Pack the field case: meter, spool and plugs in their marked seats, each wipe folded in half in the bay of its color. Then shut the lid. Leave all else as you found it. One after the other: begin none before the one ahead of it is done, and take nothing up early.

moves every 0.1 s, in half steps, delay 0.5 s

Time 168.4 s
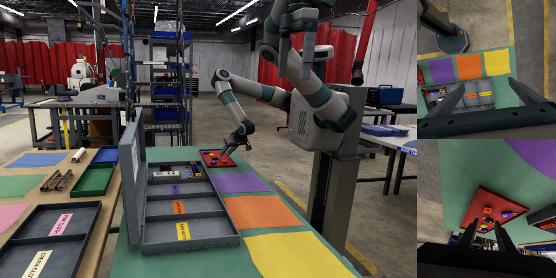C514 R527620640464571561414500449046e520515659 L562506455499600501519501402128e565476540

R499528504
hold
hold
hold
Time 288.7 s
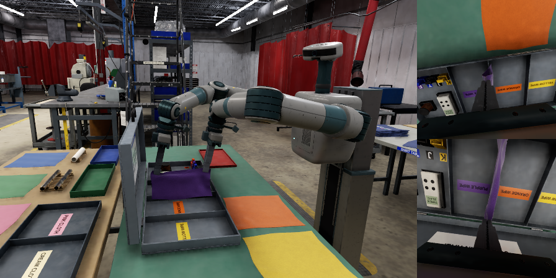C514 R450606517479598496519500402002e512527589 L499606527480598496519500402003e543524451

R492536538e493516519 L497536535
R494538534e493522519 L497536535
R496538533e493522519 L496534535
R494536532e493526519 L496536533
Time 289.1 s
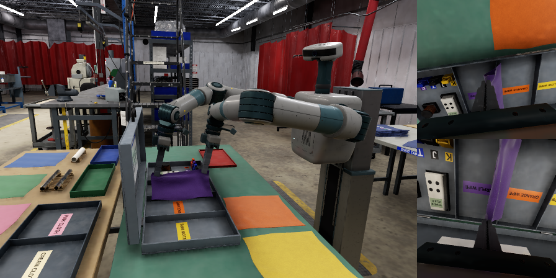C514 R448611524479598496519500402002e510528596 L498610534480598496519500402003e539526457

R494536532 L496536533
R494534532 L498536533
R494534532 L497534535
R494532532 L497534535
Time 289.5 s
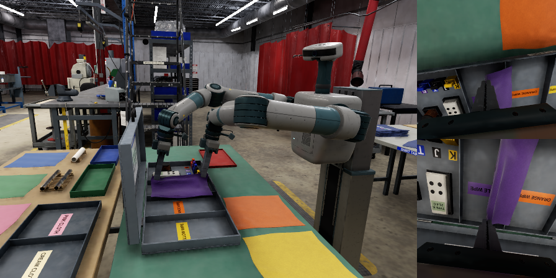C514 R447617530480598496519500402002e509530600 L497617540480598497519500402003e536531463

R496530535 L495532537
R494524534 L496528535
R494520532 L497522531
R496514528 L499514525
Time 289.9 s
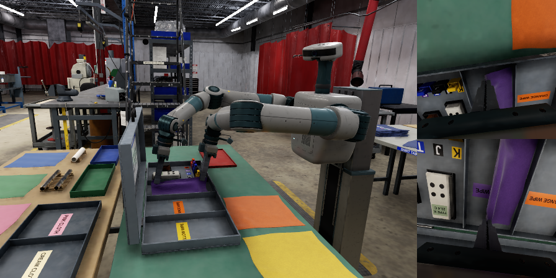C514 R446624536480598496519500402002e508534605 L496624546480598497519500402003e533535469

R499510521 L499510519
R500506511
R500502504
hold
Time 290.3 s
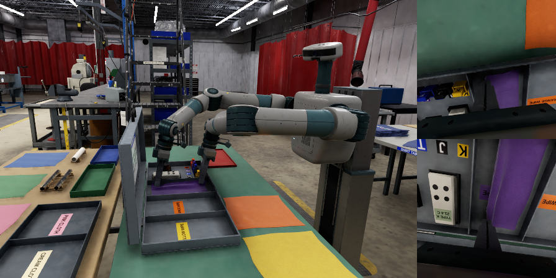C514 R445629542480598496519500402002e507536609 L495630552480598496519500402003e531540475

hold
hold
R503500499500500500517 L504498500500500500518
hold
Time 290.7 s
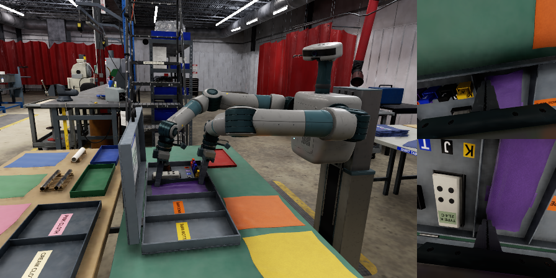C514 R444631545479598496519500402003e507538613 L494631555479598496519500402003e530542479

L503498497
hold
R503496499
hold
hold
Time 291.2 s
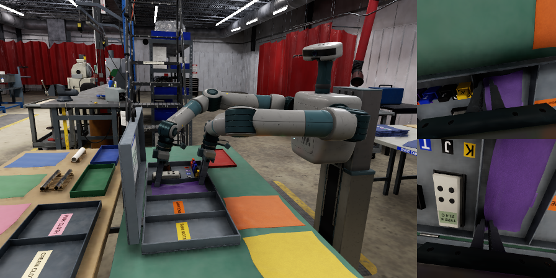C514 R444632545480598496519500402020e507538613 L494632555480598497519501402021e530542479

hold
hold
R503496497
R506494496 L503498499
R506494496
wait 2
R503496499502500501504 L501496498
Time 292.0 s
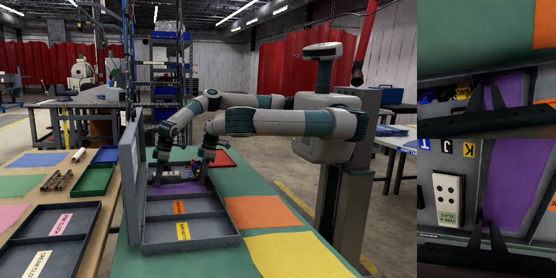C514 R444632545480598496519500402020e507538612 L494632555480598497519500402021e530542478

R502486501 L500484500
R503472503 L497470501500500500505
R502454505 L499452504
R502440505500500500506 L499440504500500500505
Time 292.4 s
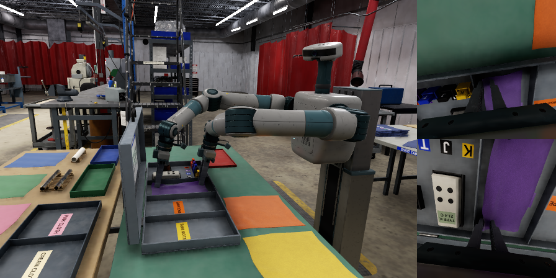C514 R444631545480598496519500402020e507537612 L494631554480598497519501402021e530542478

R506432502499500497500 L504432501501500498500
R511432498500500496507 L511432500500500496507
R517434496502500494500 L517432496500500494500
R522436493502500494505 L522434491500500494505
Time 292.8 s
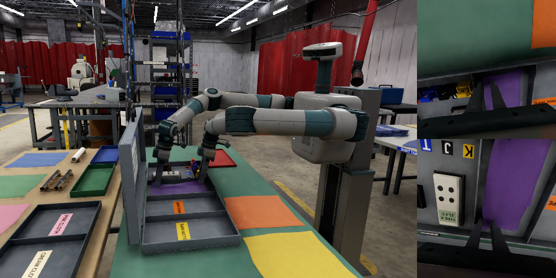C514 R444629545479598497519501402024e507536612 L494630554480598497519501402025e530540478

R529442492e507464492 L527438491
R531446492501500496500e507468494 L529444490501500496500e509464486
R528458493 L526456493
R521466495 L521466495
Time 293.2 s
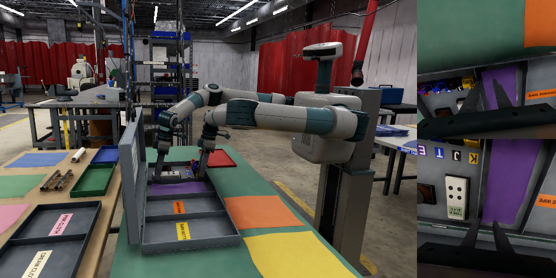C514 R445619545480598496519500402037e508530614 L494619555481598497519501402037e531534478

R512482496501500498500 L512482496499500497500
R505490498501500498505 L507492498499500497505
hold
L503498499500500500497
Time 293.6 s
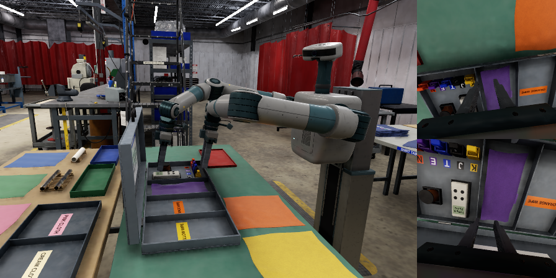C514 R449608544483598497519500402042e509523614 L498608554483599497519500402042e533527475

L503498499
hold
hold
R502498501500500500503
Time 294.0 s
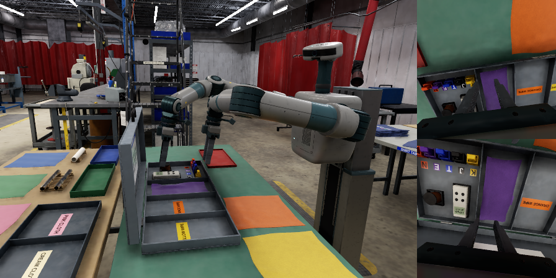C514 R451604543484599498519501402046e510521614 L501604553485599497519500402047e534524474

hold
hold
R524500505 L523498502501500498500
R548500509499500497494 L547498507501500496504
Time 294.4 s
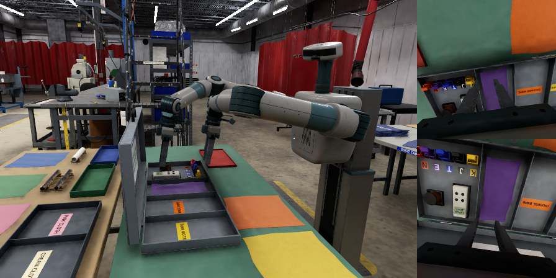C514 R451604543484599498519501402047e510521614 L501604553485599497518500402044e534524474

R579502517500500496500 L576500513501500496500
R599502522500500494500 L596502517500500494500
R609504523501500492500e507478543 L607506521500500494500
R611504524501500492500e509474538 L611506522501500492500
R613506523502500490500 L613506523501500492500
R614502526502500490500 L614504521502500490503
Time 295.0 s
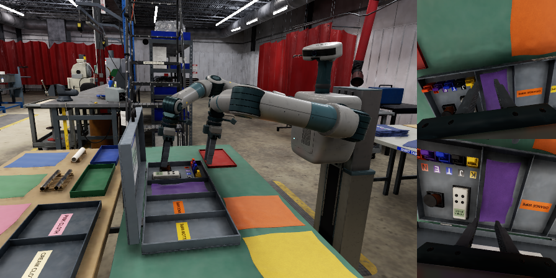C514 R454605544485599498519501402044e510520616 L504604553486599498519500402048e534524474

R614502526502500490500 L616504520502500490500e495498524
R614500527502500490500 L615506517502500490497e495496524
R614502526502500490500 L615504519501500492500
R614502526502500490500 L612504520501500492500
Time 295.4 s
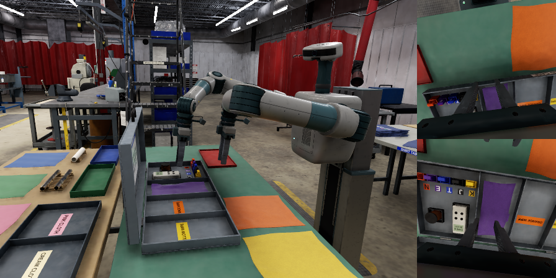C514 R472606547488599498519500402044e512515625 L521605556489599498519500402048e534523475

R604502524503500493500e508486518 L604504519503500493500
R592502523503500493500e507488515 L592504515503500493500
R572504518e505492510 L573502510
R553502511500500494500e502498507 L555500508500500496500
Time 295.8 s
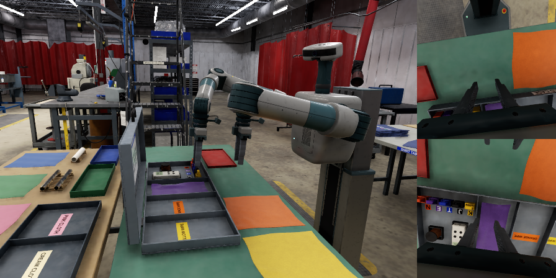C514 R492606552493600498519500402044e514511632 L541606560494600499519500402048e533522479

R531502507e499502502 L532500506
Re498504499 L516500502
L506500500501500498500
R503498497
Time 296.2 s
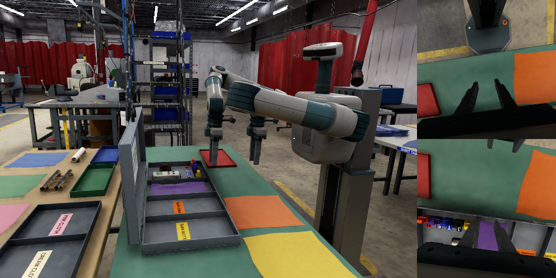C514 R510607556497600499519500402044e515508636 L560607563498600500519500402048e532522486

hold
hold
hold
B500503500
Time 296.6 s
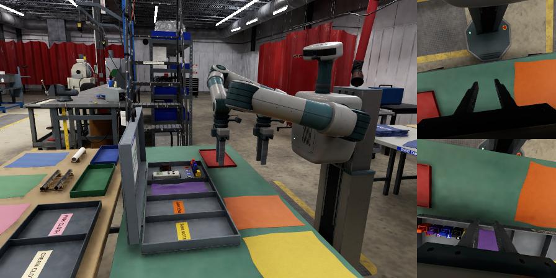C514 R517608558500600499519499402044e516507637 L567607565499600500519500402048e531522491

B500512500
B500525500
R503498493502500501500 L503498491 B500538500
B500548500
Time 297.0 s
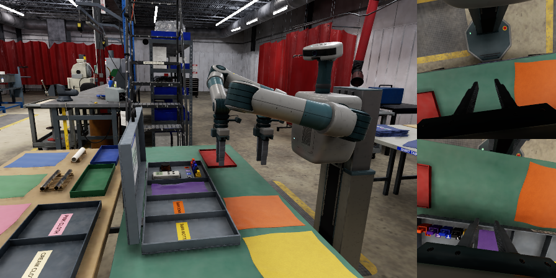C514 R517607558500600499519499402044e516507637 L567607565500600500519500402048e531522490

B500556500
B499562500
B499564500
B500562500
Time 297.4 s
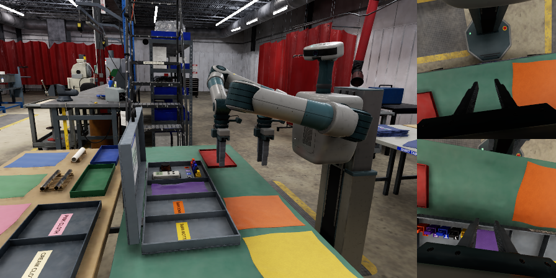C514 R518608554500600499519499402044e517507632 L567607561500600499519499402048e532522485

B500558501
B500551501
B500542500
B500531500
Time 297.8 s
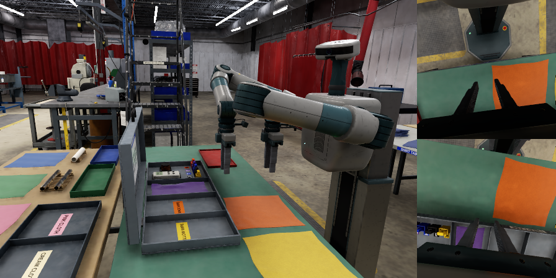C514 R522608530500600500519500402044e521507608 L572607536500600500519500402048e536522462

B500518500
hold
hold
hold
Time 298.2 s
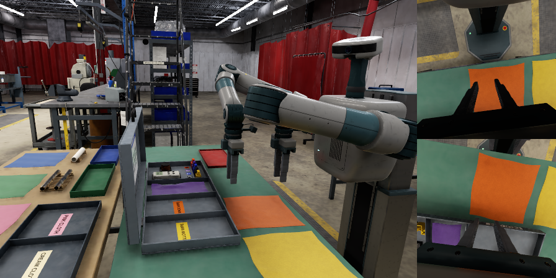C514 R527608505500600500519500402044e525507584 L577607511500600500519500402048e541522437

hold
hold
R504510495 L504510495
R504524495 L505524498
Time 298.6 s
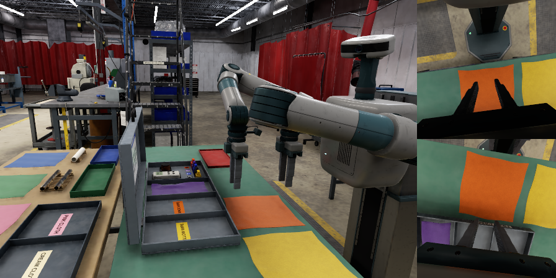C514 R528607496500600500519500402044e527507575 L578607502500600501519501402048e543522429

R504542495 L506542500
R505552493 L506554500
R505558493 L506560500
R502560494e485536477 L504562500502500501503
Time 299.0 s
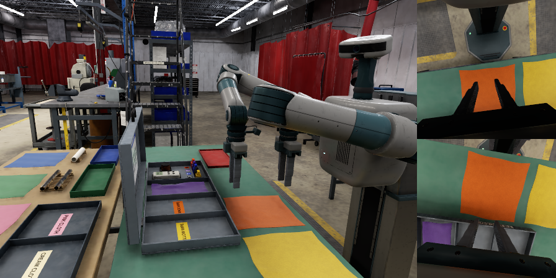C514 R528608497500600499519499402044e527507575 L578607503500600500519500402048e543522429

R501562496 L503562499
R501560496 L503562497502500501494
R503558499 L501556496
R503550499 L501548498
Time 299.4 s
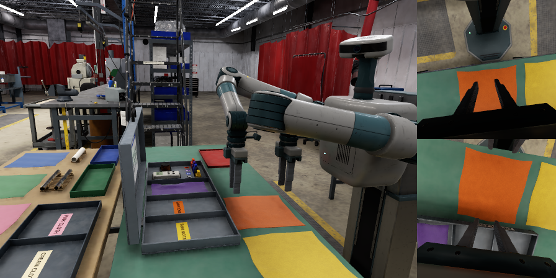C514 R529614496500600500519500402044e525511573 L579614503500600500519500402048e541527430

R502540501 L501536498
R502528501 L503526499
L503516499
R503504499
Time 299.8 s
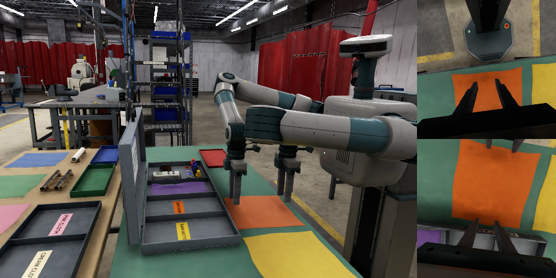C514 R529625495500600500519500402044e523518570 L579625503500600501519501402044e540536431

hold
R503498499502500501500
hold
hold
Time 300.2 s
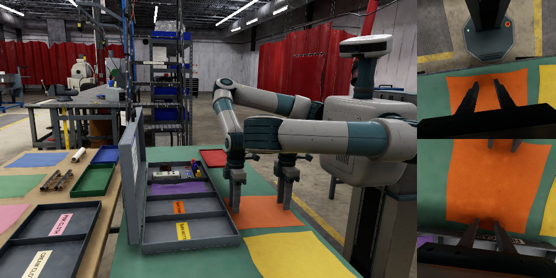C514 R529633495500600500519500402044e521523569 L579632503500600501519501402045e540542431

hold
R503500499
R503502499 L502502501
R503504499
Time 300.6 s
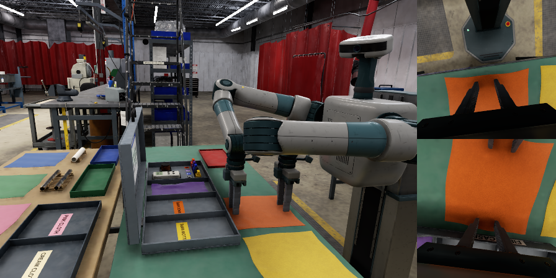C514 R529634495500600500519500402044e521524569 L579634503500600501519501402045e540543432

R503506499 L503504499
L503504499
R503504499 L503504499
R503504499 L503504499
R502504501500500500495 L503504499500500500495
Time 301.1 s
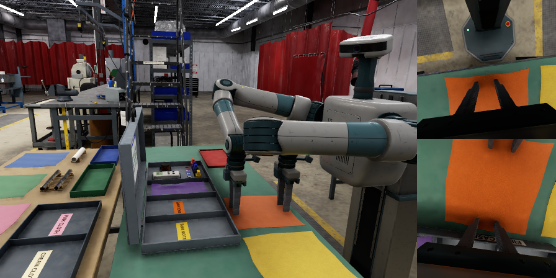C514 R529634495500600500519500402044e521524568 L579634503500600501519501402045e540543432

hold
R502504501500500500495 L501502498500500500495
hold
R502504501500500500497 L500502500500500500497
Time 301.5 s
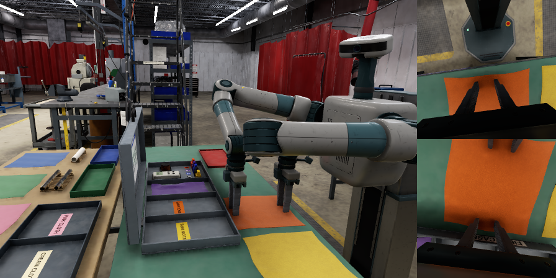C514 R529635495500600500519500402044e521525568 L579635503500600501519501402045e540544432

hold
R502502501500500500495 L500504500500500500495
hold
R502504501500500500495 L502502501500500500495
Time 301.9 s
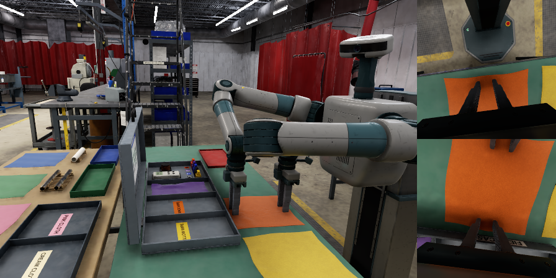C514 R529635495500600500519500402036e521525568 L579635503500600501519501402035e540544432

hold
R503502499501500498497 L503502499499500502497
hold
R503502499500500500495 L503502499502500501495
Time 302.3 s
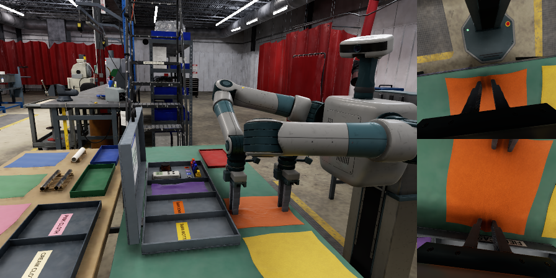C514 R529635495500600500519500402029e521525568 L579635503500600500519500402028e540544432

hold
R502504501500500500495 L503504499500500500495
hold
R502502501500500500497 L503502499
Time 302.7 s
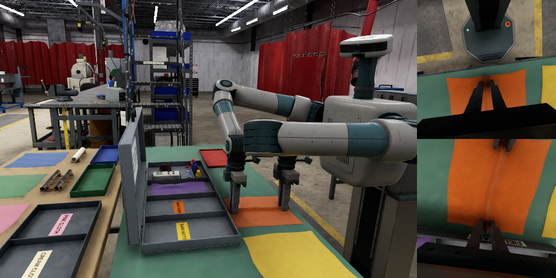C514 R528635495500600500519500402021e521525568 L579635503500600500519500402021e540544432

hold
R502504501500500500497 L503502499500500500497
hold
R502502501501502498497 L503504499500500500497
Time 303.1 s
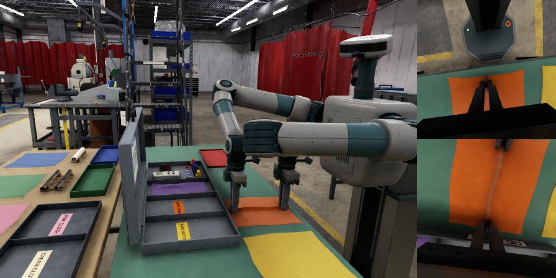C514 R529635495500600500519500402012e521525568 L579635503500600501519501402011e540544431

hold
L503502499
R502504501500500500505
hold
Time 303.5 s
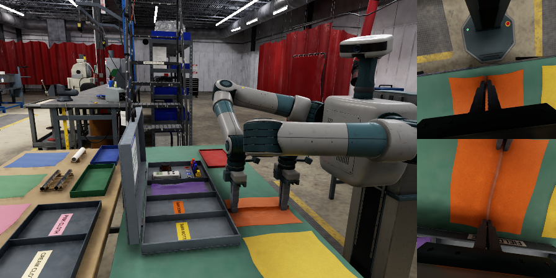C514 R528635495500600500519500402003e521525568 L579635503500600500519500402007e539544432

hold
L503504499
R502502501
hold
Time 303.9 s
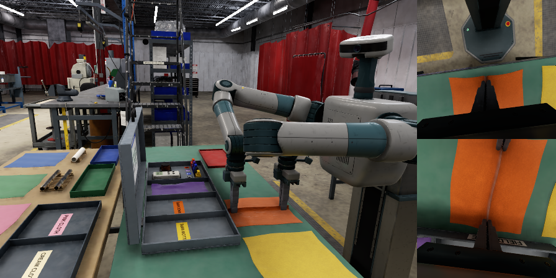C514 R528635495500600500519500402002e521525568 L579635503500600500519500402003e539544432

hold
R502488501 L501490498
R500472500 L501474498
R501450498 L501450498
R503434497 L503434499500502500500
R505426498 L504426500
R505424498 L504426500
